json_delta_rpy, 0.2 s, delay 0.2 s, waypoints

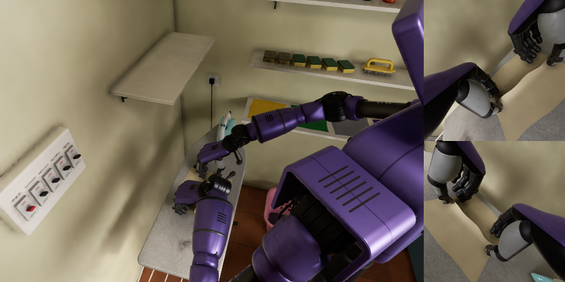R 741 241 906, -1 -1 -100, 59 81 -1, 44, tips 26 47 217, 36 117 219, 7 116 219, -22 112 212, -49 115 192. L 603 414 906, -1 -1 -100, -87 -50 1, 32, tips 26 -53 218, 37 -111 219, 7 -112 219, -22 -107 213, -48 -111 191. Camera -97 732 2089, 63 -37 -69, -50 -87 2

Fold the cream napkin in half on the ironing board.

{"right": {"position": {"x": -0.4, "y": -0.4, "z": -0.7}, "rotation": {"roll": -0.2, "pitch": 0.0, "yaw": 0.0}, "grip": 0.18, "thumb": {"thumb_x": 0.7, "thumb_y": 9.0, "thumb_z": -2.1}, "index": {"index_x": 0.0, "index_y": -4.6, "index_z": -1.0}, "middle": {"middle_x": 0.0, "middle_y": -2.6, "middle_z": -1.0}, "ring": {"ring_x": 0.0, "ring_y": -1.5, "ring_z": 0.0}, "little": {"little_x": 1.0, "little_y": -2.0, "little_z": 0.0}}, "left": {"position": {"x": 0.4, "y": -0.5, "z": 0.2}, "rotation": {"roll": 0.0, "pitch": 0.1, "yaw": 0.0}, "grip": 0.11, "thumb": {"thumb_x": 1.0, "thumb_y": -8.7, "thumb_z": -2.1}, "index": {"index_x": 0.0, "index_y": 4.6, "index_z": -1.0}, "middle": {"middle_x": 0.0, "middle_y": 3.3, "middle_z": -1.0}, "ring": {"ring_x": 0.0, "ring_y": 1.7, "ring_z": 0.0}, "little": {"little_x": 0.0, "little_y": 0.1, "little_z": 0.0}}}
